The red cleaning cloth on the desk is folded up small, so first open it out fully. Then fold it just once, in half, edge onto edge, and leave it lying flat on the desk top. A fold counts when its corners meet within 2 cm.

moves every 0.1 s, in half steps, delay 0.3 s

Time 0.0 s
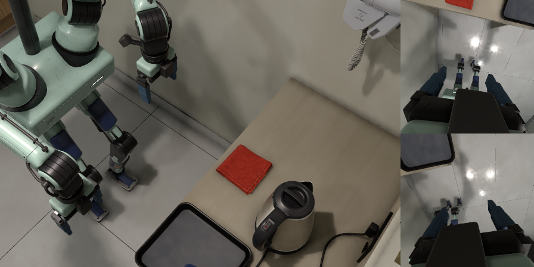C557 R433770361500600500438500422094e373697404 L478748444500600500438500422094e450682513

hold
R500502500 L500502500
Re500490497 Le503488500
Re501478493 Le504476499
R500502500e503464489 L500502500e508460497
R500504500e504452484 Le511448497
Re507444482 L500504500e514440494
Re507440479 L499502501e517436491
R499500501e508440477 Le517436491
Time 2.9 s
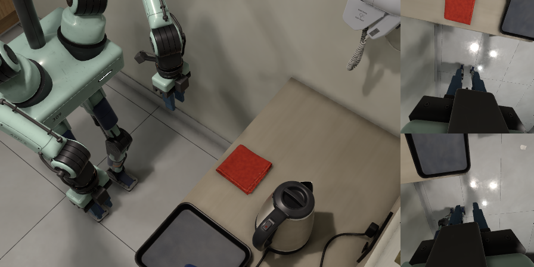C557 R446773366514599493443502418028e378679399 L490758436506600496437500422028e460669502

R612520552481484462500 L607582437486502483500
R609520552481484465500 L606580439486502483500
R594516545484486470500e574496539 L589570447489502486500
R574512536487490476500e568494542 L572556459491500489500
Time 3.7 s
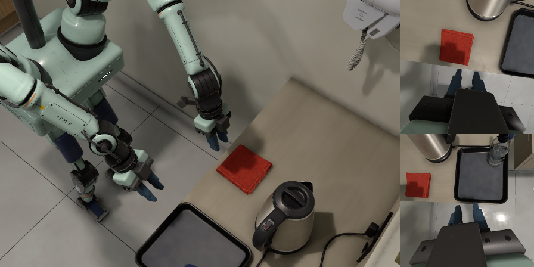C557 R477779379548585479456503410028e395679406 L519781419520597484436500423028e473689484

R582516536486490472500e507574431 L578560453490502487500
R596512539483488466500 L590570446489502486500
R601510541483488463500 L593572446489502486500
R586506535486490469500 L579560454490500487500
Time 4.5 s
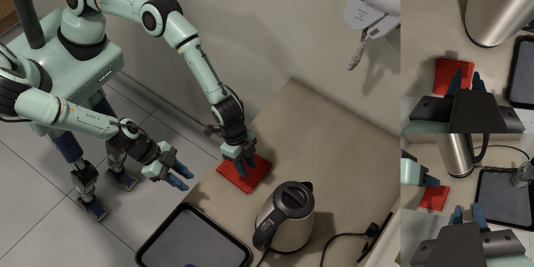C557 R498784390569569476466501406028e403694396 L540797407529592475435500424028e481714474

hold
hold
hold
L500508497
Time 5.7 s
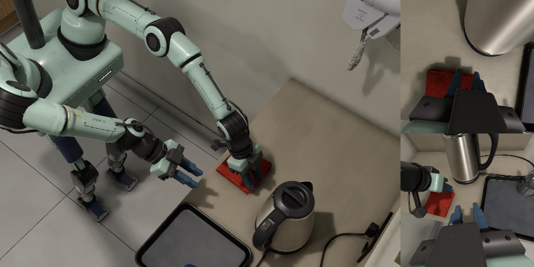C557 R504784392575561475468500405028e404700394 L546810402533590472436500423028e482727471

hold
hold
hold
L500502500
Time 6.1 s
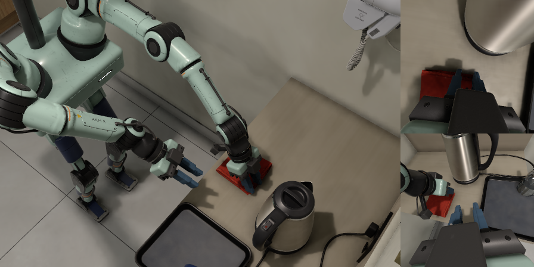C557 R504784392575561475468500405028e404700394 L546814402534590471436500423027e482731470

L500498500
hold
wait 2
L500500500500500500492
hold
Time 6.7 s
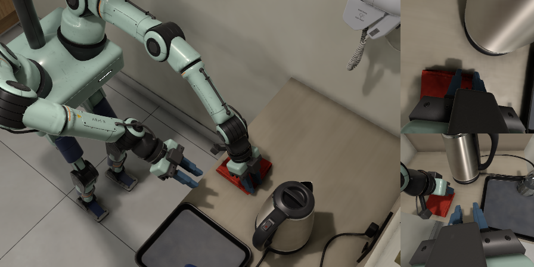C557 R504784392575561475468500405028e404700394 L546813402534590472436500423027e482731470

L500500500500500500492
hold
L499502499500500500494
hold
L500502500500500500497
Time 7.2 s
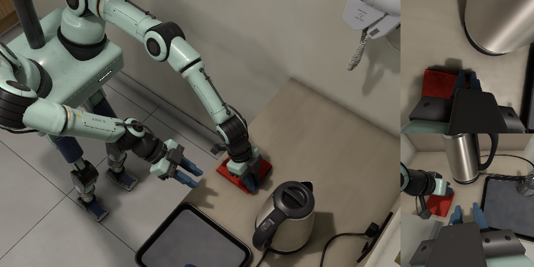C557 R504784392575561475468500405028e404700394 L547813402534590472436500423013e482731470

hold
hold
hold
L500500500
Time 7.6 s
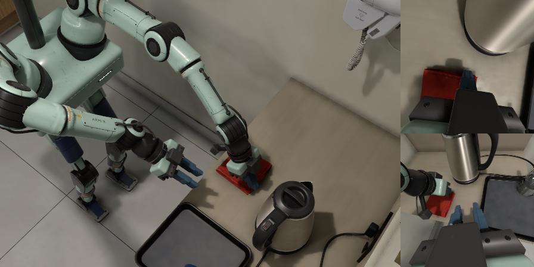C557 R504784392575561475468500405028e404700394 L546813402534590472436500423000e481731470

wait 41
L500498500500500500528
L500494500
hold
hold
hold
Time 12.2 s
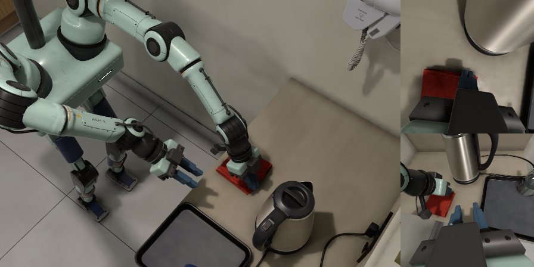C557 R504784392575561475468500405028e404700394 L546813402534590472436500423018e482731470

hold
L500502500
L500506500
L500508500
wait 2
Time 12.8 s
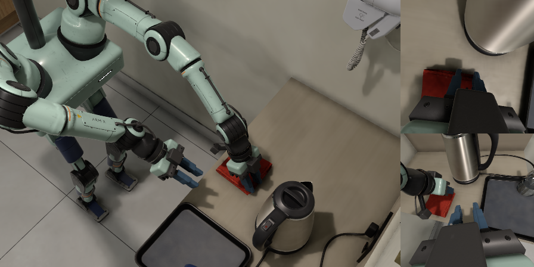C557 R504784392575561475468500405028e404700394 L546813402534590472436500423028e482730470

hold
hold
hold
hold
hold
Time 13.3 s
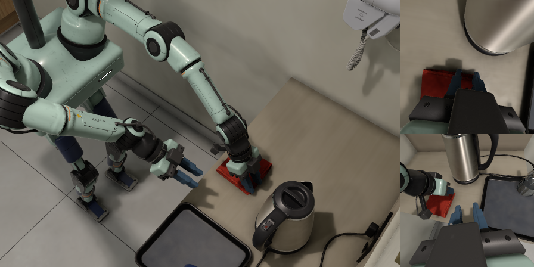C557 R504784392575561475468500405028e404700394 L546813402534590472436500423028e482731470

L500502500
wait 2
L500502500500500500492
hold
L500502500500500500492
hold
L500502500500500500492
hold
L500502500500500500494
hold
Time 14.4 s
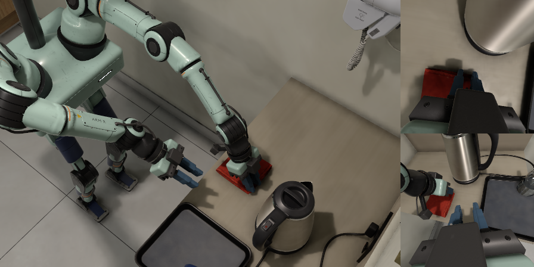C557 R504784392575561475468500405028e404700394 L546814402534590472436500423013e482731470

L500504500500500500497
hold
hold
hold
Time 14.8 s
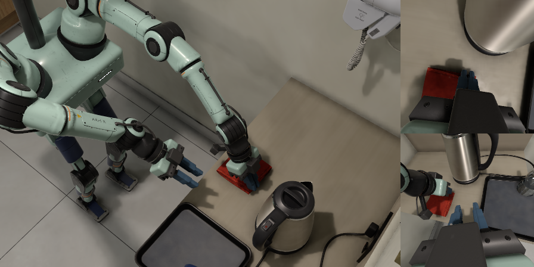C557 R504784392575561475468500405028e404700394 L546813402534590471436500423005e481730470

L501502501501500501497
hold
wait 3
R504502501501500501500 L500494503499502501500
R510504501501502501500 L500484508497502506500
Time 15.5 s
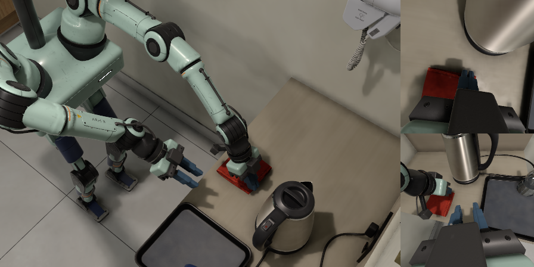C557 R504784392575561475468500405028e404700394 L546814402533590472436500423003e481731470

R523510503501504504500 L499464518493504513500
R535518504503506506500 L499446527490506521500
R550526507504508507500 L500440537487508527500
R559532508503508508500 L500446545485510530500
R569536510503510508500 L502462552479512533500
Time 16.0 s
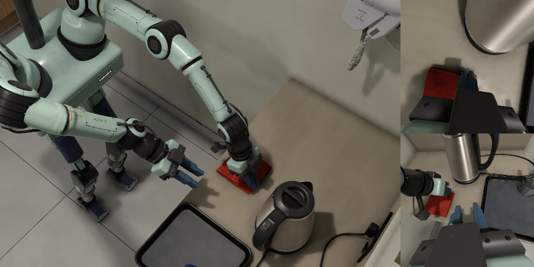C557 R505785392574562475468500405028e406700395 L546812403531590471435497424003e483729472

R578540510503510508500 L503474557472512531500
R588544511503510508500e589544566 L504486564468514533500
R596548511504510510500 L507492569463514531500
R605552514503510508500 L512494573461512531500
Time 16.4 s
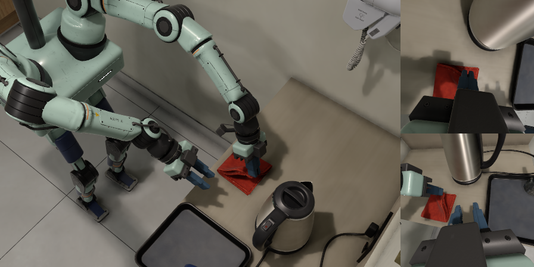C557 R513789393571565473464500407028e415703399 L546804409517591463434483427003e489723482

R608550514503510508500 L513494575462512530500
R592544515503508506500 L510496564468510524500
R571534511501506504500 L509496548476508518500
R542522508 L506498528
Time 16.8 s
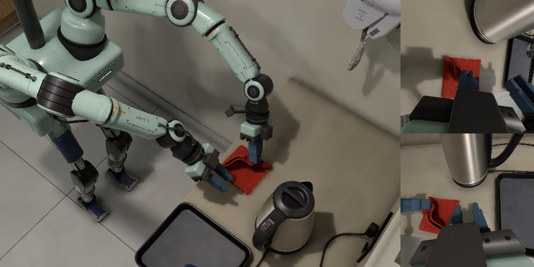C557 R525795394566569471459500409028e428711410 L547802417501586449433463435003e496725497

hold
R508504500
hold
hold
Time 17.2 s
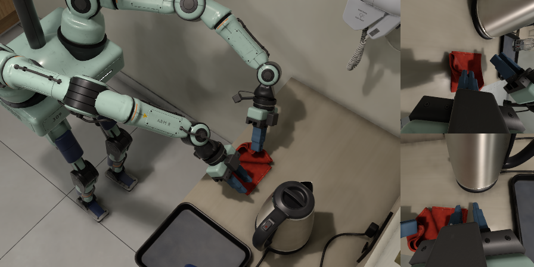C557 R540802396562572469455500410028e437724418 L548802427487576436437444447003e500732507

hold
R491498494 L499500496503498497500
R480492489 L496500490507496493500
R460482480 L493500479514494486500
R443472472 L491500469521492479500
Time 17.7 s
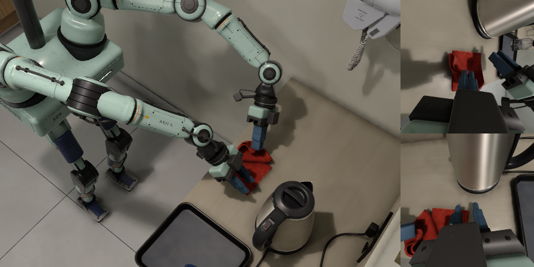C557 R541803396562572469455500411028e438725419 L549802428486575435437443448003e500732508

R431468465 L491500460525488472500
R426466464 L491500455530488467500
R429468466501500501500e452438461 L493500453530486465500
R436472471 L493500453532486465500
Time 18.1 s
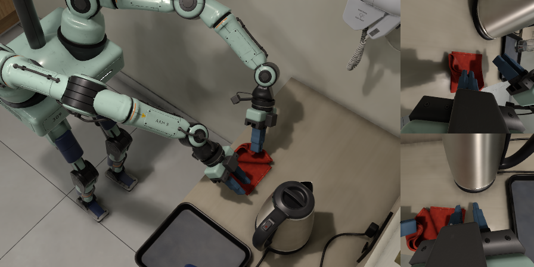C557 R536801394562571469455500411028e436720416 L548802426492579439435449443003e499728506

R446476475 L496500453531486463500
R456480479 L496500453532486465500
R470486485 L498500453528486466500
R482492490 L498502453524488470500
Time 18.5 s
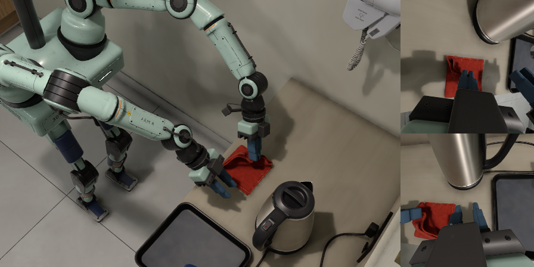C557 R526796389562572469455500411028e429709411 L547802419510587452433470432003e494718496

L500510455518492479500
L500522455
L501534456
L501542459
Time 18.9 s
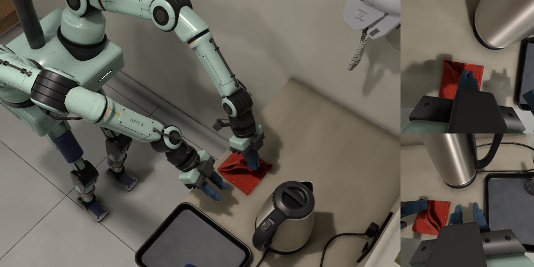C557 R520793386562572469455500411028e424705408 L546803412528590467434493425003e485714480

L503540466
L501532476
L503520486
hold
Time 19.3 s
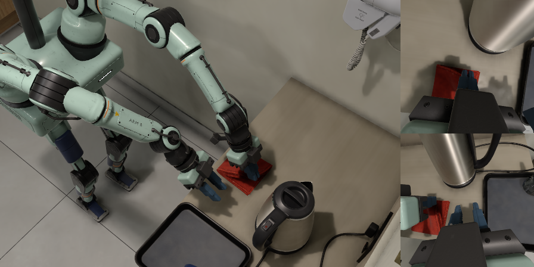C557 R520793386562572469455500411028e424705407 L546806405533590472436500423003e481721472

hold
hold
hold
hold
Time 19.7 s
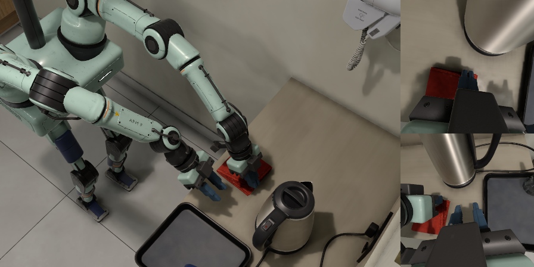C557 R520793386562572469455500411028e424705407 L546810402534590472436500424003e481728470

hold
L500498500
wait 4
L500500500500500500525
hold
hold
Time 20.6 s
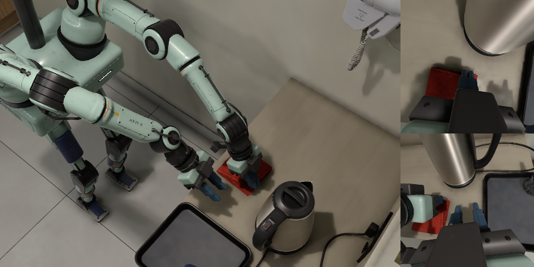C557 R520793386562572469455500411028e424705407 L546810402533590472436500424003e481728470

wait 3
L500496500
L500488500
L500480500
L500474500
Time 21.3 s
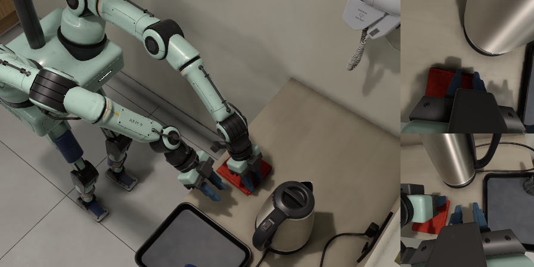C557 R520793386562572469455500411028e424705407 L546810402533590472436500424028e481728470

L500478500
L500484500
hold
hold
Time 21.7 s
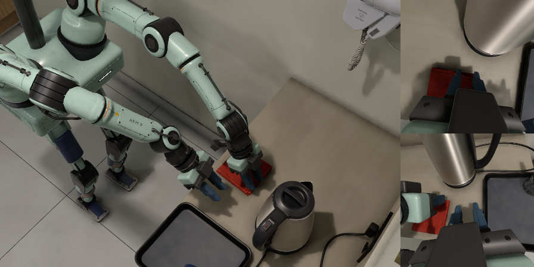C557 R520793386562572469455500411028e424705407 L546808402534590472436500424028e481726470

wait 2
L501508501
L501516501
L501530504
L501538504
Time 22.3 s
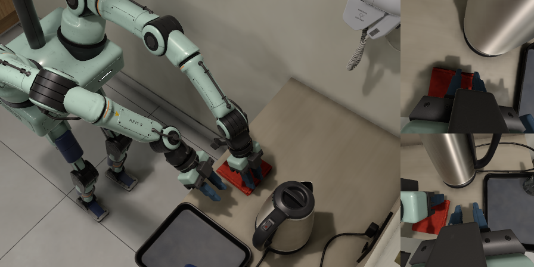C557 R520793386562572469455500411028e424705407 L546806402533590472436500424028e481725470

L501538504500498500500
L503534503
L501522501
hold
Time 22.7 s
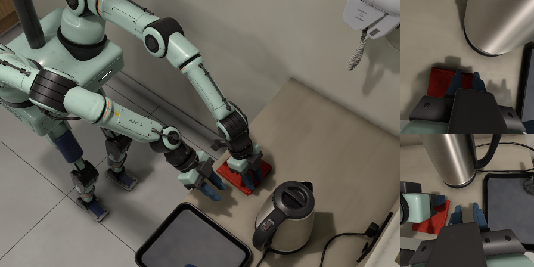C557 R520793386562572469455500411028e424705407 L546809402533590472436500424028e481727470

hold
hold
hold
L500500500
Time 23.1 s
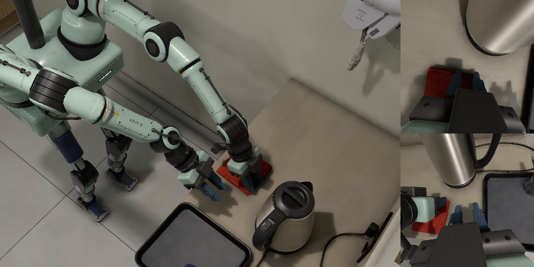C557 R520793386562572469455500411028e424705407 L547813403534590472436500423028e481730470

L500498500
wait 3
L500500500499500499492
hold
L500500500500500500492
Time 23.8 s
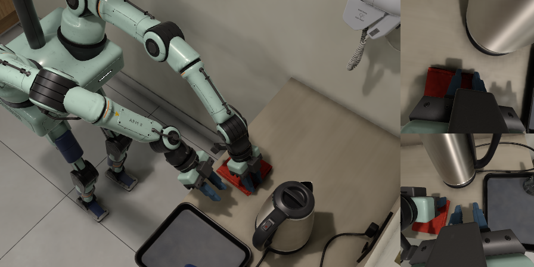C557 R520793386562572469455500411028e424705407 L547813403534590472436500423028e481730470

hold
L500500500500500500495
hold
L500500500500500500497
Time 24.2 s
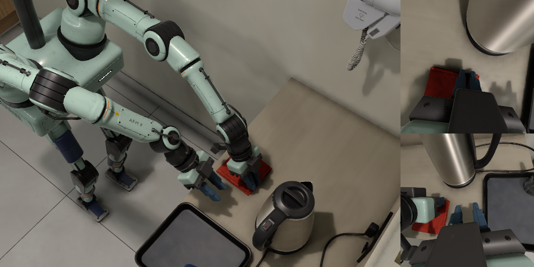C557 R520793386562572469455500411028e424705407 L547813403534590472436500423012e481730470

hold
hold
hold
R501500501 L500492503499502504500
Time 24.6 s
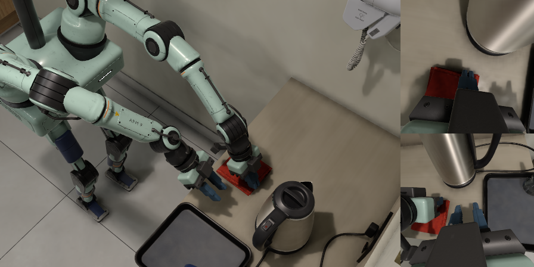C557 R520793386562572469455500411028e424705407 L547813403534590472436500423003e481729470

R506502503 L499482507496502507500
R513506507 L497462517493504516500
R520510511 L496448527490506521500
R528514514 L497444537489508528500
R535516518 L499448544485510533500
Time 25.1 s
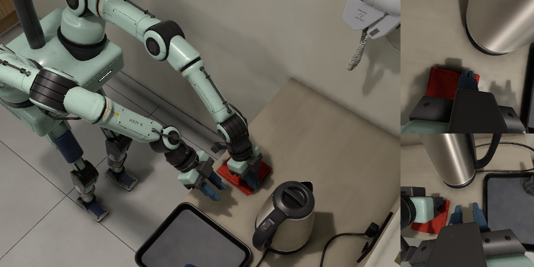C557 R520793386562572469455500411028e424705408 L547812403533590471436499423003e482729471

R541518521 L500464551480512534500
R545522525 L500476557472512534500
R550524527 L503488562468514533500
R555526529 L506492568463512531500
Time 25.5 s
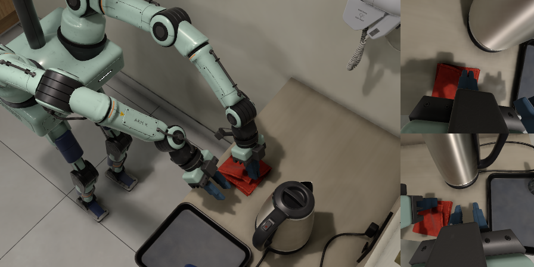C557 R523794387562572469455500411028e427708409 L546806407523592467434489425003e487723478

R561528532 L510494572462512530500
R562528531 L513494572463512528500
R552526527 L512496562470510524500
R540520520 L509498548477508517500
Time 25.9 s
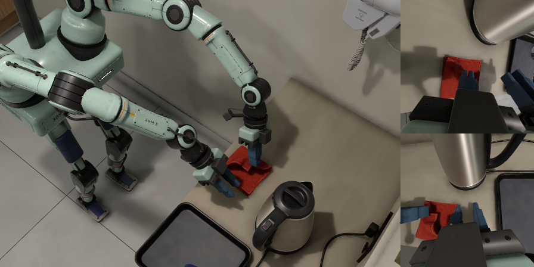C557 R531798392562572469455500411028e432714413 L546802417502588452434465434003e494724492

R523512511 L504498530486504511500
hold
hold
L501500501
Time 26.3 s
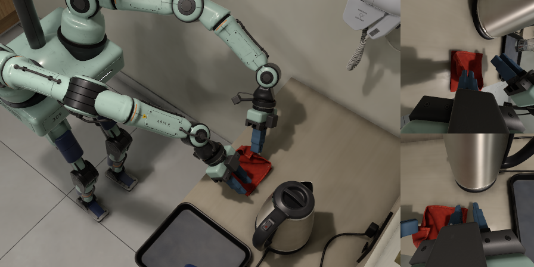C557 R538802396562572469455500411028e437723418 L548802426489579439436448444003e499730505

hold
hold
R501502501
R509506511
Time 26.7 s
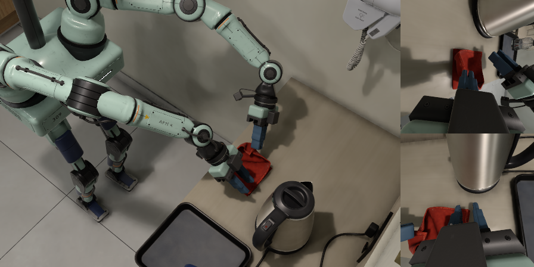C557 R540803397562572469455500411028e438725418 L548801428485575436438443447003e500731507

R520510523
R531522537
R537532542
R528542537
R517546523
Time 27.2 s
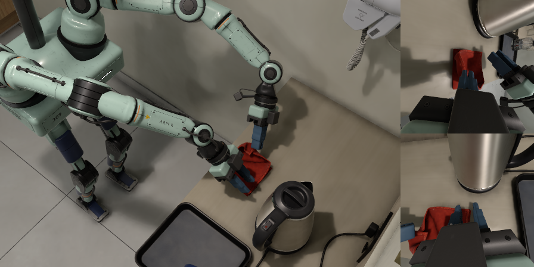C557 R541804398562572469455500411028e439726419 L548801428485575436437443447003e500731506

R506542508
R503534503
hold
hold
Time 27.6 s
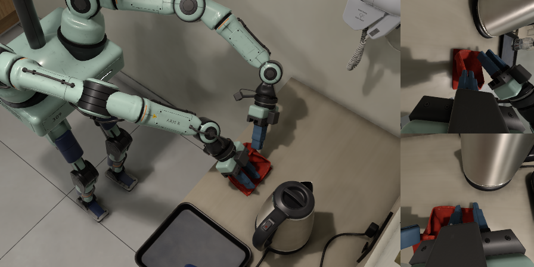C557 R546808403562572469455500411028e442735425 L549801428485575436438443447003e500731506

R500504500
hold
hold
R500502500
